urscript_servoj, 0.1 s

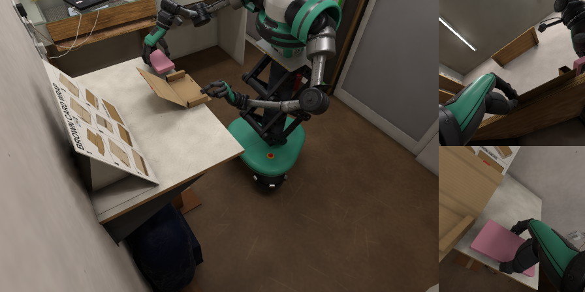R joints 63 31 -38 98 40 -90 39, 603 -139 988, 0 10 -99, 100 2 0, 72, tips 15 2 125, 24 89 126, 6 89 125, -9 41 59, -21 40 53. L joints 45 44 -84 103 -93 -86 127, 519 121 949, 100 -6 8, 7 -7 -99, 0, tips 16 -42 124, 24 -52 126, 9 -53 124, -10 -43 56, -22 -42 50. Torso joints 229. Base. Camera 934 932 1694, -33 -55 -77, -86 52 -1
servoj([1.1038, 0.5444, -0.6586, 1.7145, 0.6923, -1.5710, 0.6829]) # right
rq_move(63) # right
set_thumb([0.015, 0.002, 0.125]) # right
set_index([0.024, 0.089, 0.126]) # right
set_middle([0.006, 0.089, 0.125]) # right
set_ring([-0.009, 0.041, 0.059]) # right
set_little([-0.021, 0.040, 0.053]) # right
servoj([0.7863, 0.7737, -1.4687, 1.8001, -1.6148, -1.5077, 2.2151]) # left
rq_move(255) # left
set_thumb([0.016, -0.042, 0.124]) # left
set_index([0.024, -0.052, 0.126]) # left
set_middle([0.009, -0.053, 0.124]) # left
set_ring([-0.010, -0.043, 0.056]) # left
set_little([-0.022, -0.042, 0.050]) # left
set_torso([0.229])
set_base([0.000, 0.000, 0.0000])

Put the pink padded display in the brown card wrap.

servoj([1.1487, 0.4917, -0.6785, 1.7278, 0.6729, -1.6366, 0.7341]) # right
rq_move(102) # right
set_thumb([0.017, 0.034, 0.123]) # right
set_index([0.023, 0.072, 0.125]) # right
set_middle([0.006, 0.076, 0.124]) # right
set_ring([-0.010, 0.041, 0.057]) # right
set_little([-0.021, 0.041, 0.051]) # right
servoj([0.7862, 0.7732, -1.4687, 1.7983, -1.6125, -1.5062, 2.2159]) # left
set_thumb([0.018, -0.071, 0.110]) # left
set_index([0.019, -0.035, 0.117]) # left
set_middle([0.005, -0.040, 0.117]) # left
set_little([-0.021, -0.041, 0.051]) # left
set_base([0.000, 0.000, 0.0003])
